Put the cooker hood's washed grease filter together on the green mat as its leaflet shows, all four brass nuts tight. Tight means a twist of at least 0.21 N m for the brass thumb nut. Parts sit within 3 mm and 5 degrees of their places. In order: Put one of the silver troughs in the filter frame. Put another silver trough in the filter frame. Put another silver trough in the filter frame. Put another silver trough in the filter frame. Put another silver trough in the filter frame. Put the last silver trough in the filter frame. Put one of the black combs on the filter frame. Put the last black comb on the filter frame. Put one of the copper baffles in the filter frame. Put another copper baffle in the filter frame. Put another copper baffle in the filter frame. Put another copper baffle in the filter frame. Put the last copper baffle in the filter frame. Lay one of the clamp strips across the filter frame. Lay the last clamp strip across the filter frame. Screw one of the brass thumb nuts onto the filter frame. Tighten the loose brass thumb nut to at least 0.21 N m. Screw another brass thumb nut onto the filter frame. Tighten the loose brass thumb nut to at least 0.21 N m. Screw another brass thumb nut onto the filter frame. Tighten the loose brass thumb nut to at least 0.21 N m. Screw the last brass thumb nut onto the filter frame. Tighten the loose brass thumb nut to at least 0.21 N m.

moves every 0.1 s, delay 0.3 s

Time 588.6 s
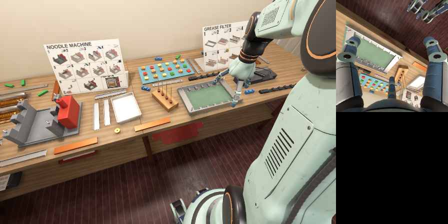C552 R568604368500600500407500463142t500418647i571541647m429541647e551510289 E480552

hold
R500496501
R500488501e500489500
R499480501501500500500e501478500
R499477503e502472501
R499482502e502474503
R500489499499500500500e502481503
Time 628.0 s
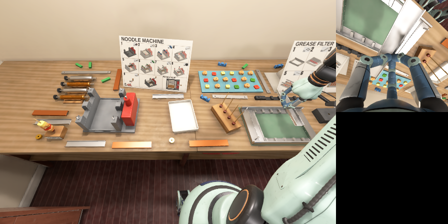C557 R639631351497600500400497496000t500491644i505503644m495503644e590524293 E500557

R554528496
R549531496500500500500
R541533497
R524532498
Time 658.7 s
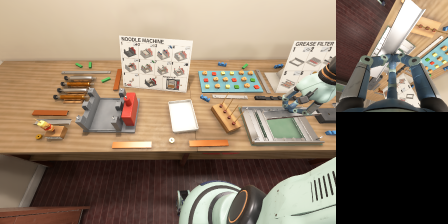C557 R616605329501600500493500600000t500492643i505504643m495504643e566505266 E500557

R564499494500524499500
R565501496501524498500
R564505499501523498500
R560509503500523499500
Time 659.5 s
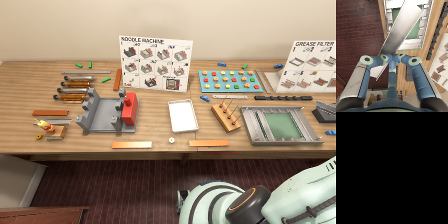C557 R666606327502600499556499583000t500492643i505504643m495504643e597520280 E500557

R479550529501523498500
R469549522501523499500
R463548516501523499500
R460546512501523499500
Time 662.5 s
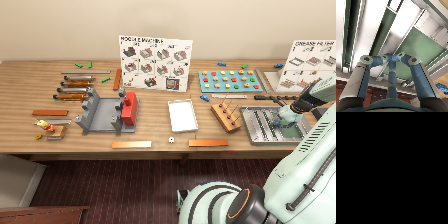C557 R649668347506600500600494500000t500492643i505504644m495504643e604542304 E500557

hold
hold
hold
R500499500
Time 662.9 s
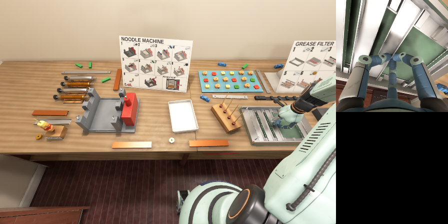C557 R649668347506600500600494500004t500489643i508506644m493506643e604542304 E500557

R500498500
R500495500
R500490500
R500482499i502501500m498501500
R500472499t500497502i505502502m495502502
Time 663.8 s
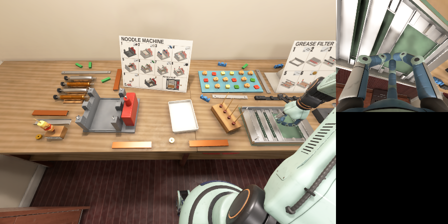C557 R649658347506600500600494500009t500488644i510507645m490507644e602538301 E500557

R500498500
Ri501501500
hold
R495498496500497500500t500499500i501501500m499500500
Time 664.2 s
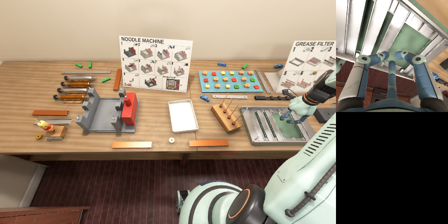C557 R649652347506600500600494500017t500483646i514508646m486508646e599533299 E500557

R486492488499493501500
R475485479499488501500
R465480472499482501500
R458478469499479501500
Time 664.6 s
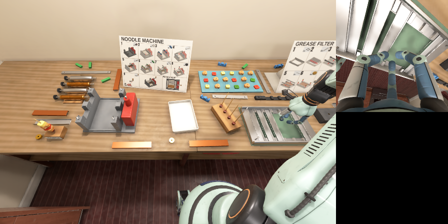C557 R648651345506600500600494504019t500483646i515509646m485509647e599533298 E500557

R454479470499479501500
R452482473499479502500
R449484477498479502500
R447486481498479502500
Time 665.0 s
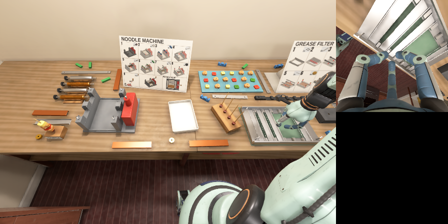C557 R632642333505600501595495530020t500482646i515509646m485509647e589520289 E500557

R444489484498479502500
R442492488499479502500
R442495493499479502500
R441498499499478502500
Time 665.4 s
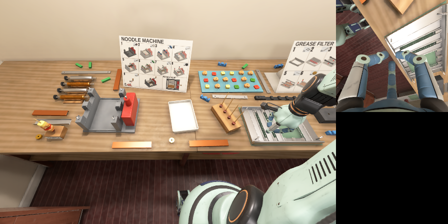C557 R610636323504600500581497558020t500482646i515509646m485509647e574510277 E500557

R442501505499479502500
R443502514499478502500
R449503524500479502500
R457506534500479502500
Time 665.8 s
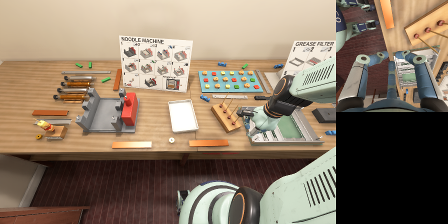C557 R585634320503600500559499581020t500482646i515509646m485509647e562506268 E500557

R470507541500481502500
R481507542500483502500
R491505534500488502500
R497503523501492502500
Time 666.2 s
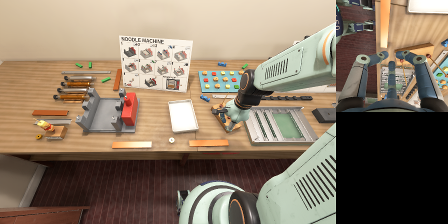C557 R564636331502600500531500595020t500482646i515509646m485509647e557506273 E500557

R499502510
hold
R500500500500500500500
hold
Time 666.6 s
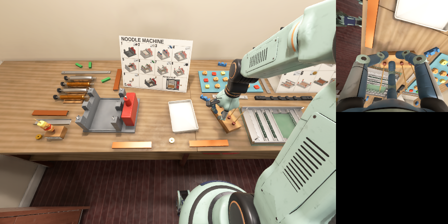C557 R560638343500600500515500599020t500482646i515509646m485509647e557511284 E500557

hold
B500501500
B501504500
B502509500
B504514500
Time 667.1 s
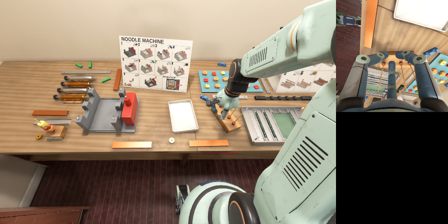C557 R560638343500600500515500599020t500482646i515509646m485509647e557511285 E500557

B505518500
B506522500
B506526500
B507529500
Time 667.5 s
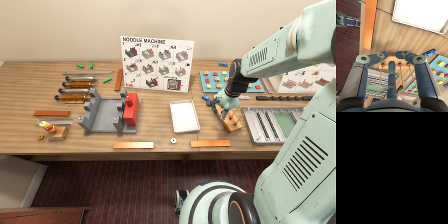C557 R560638343499600500515500599020t500482646i515509646m485509647e556511285 E500557

B508531501
B509534501
B509535500
B510537500
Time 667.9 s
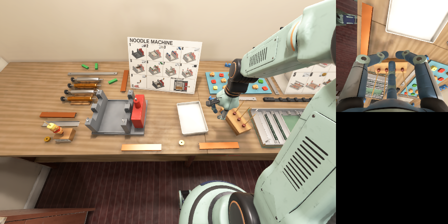C557 R560638343500600500515500599020t500482646i515509646m485509647e557511285 E500557

B510538500
B509537500
B509537500
B509535500
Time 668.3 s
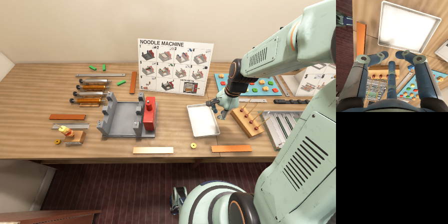C557 R560638343499600500515500599020t500482646i515509646m485509647e556511285 E500557

B509534500
B508531501
B508528501
B507525500
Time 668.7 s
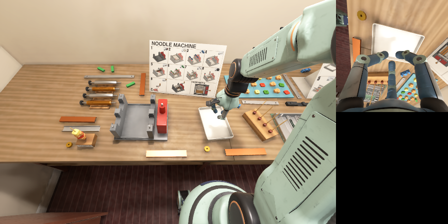C557 R560638343500600500515500599020t500482646i515509646m485509647e557511285 E500557

B505521500
B504517500
B503512500
B502508500
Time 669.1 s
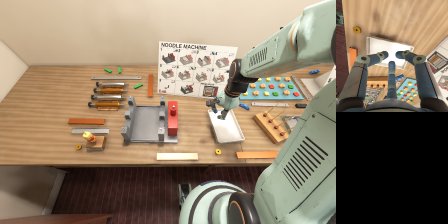C557 R560638343500600500515500599020t500482646i515509646m485509647e557511285 E500557

hold
hold
hold
R488492499
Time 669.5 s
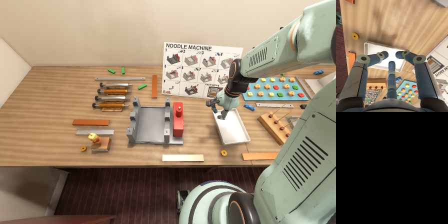C557 R560638343500600500515500599020t500482646i515509646m485509647e557511285 E500557

R473484499500499500500
R459476499
R450471499500499501500
R446469499500498501500
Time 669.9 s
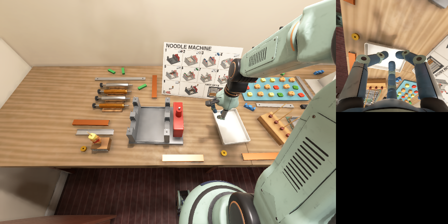C557 R558636343499600500515500599020t500482646i515509646m485509647e556511283 E500557

R443470498500498501500
R441473498
R441476498500499501500
R441480499500498501500
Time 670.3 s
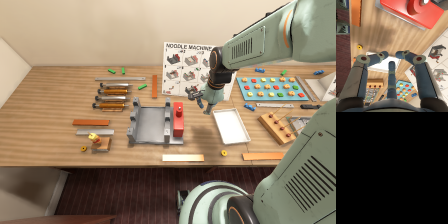C557 R538625342500600500513500599020t500482646i515509646m485509647e551507275 E500557

R440483499500498502500
R438485499
R436488498500499501500
R437492498500498501500
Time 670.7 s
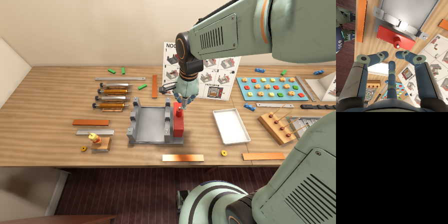C557 R513614341500600501511499599020t500482646i515509646m485509647e545507273 E500557

R437495498500498502500
R436497499500498502500
R435499499
R437500499500499501500
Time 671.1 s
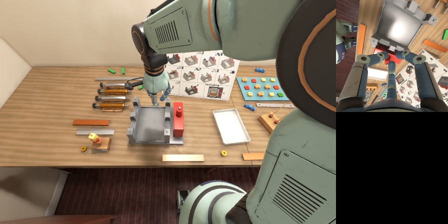C557 R486608339499600501509499600020t500482646i515509646m485509647e535510276 E500557

R436501498500498501500
R436501498501498501500
R437501498
R436502498500498502500
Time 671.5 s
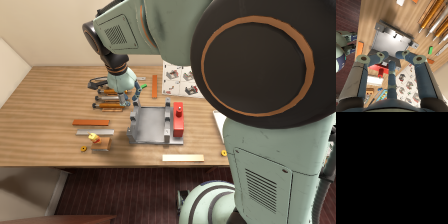C557 R458607338498600501506499600020t500482646i515509646m485509647e521517282 E500557

R436505499500498502500
R440509499
R442513499501499501500
R446523499502498503500
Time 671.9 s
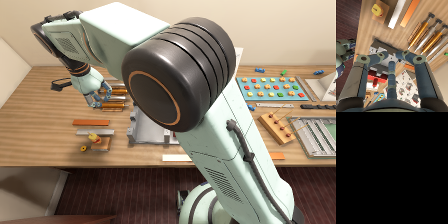C557 R430607336498600501504499600020t500482646i515509646m485509647e502530287 E500557

R451534499503498505500
R465547500
R481558501500498501500
R493560502499498499500
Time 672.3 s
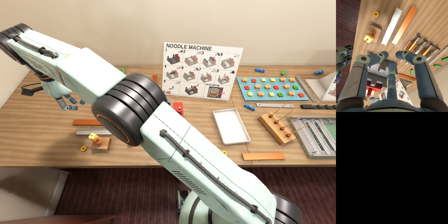C557 R408612335497600502502498600020t500482646i515509646m485509647e483555290 E500557

R498557502499499499500
R499546501500499499500
R500534500
R499519500
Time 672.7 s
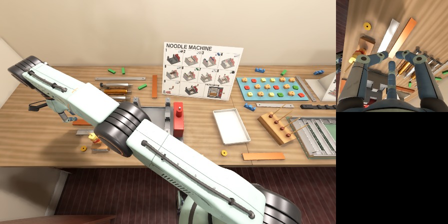C557 R396636334495600503499497600020t500482646i515509646m485509647e475576291 E500557

hold
hold
hold
R507513501499499499500
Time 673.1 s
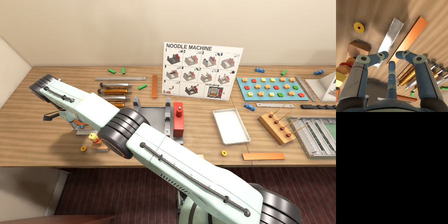C557 R395651334496600503498497600020t500482646i515509646m485509647e474582291 E500557

R514525501498499497500
R514530501498499497500
R510529501498499498500
R505525501
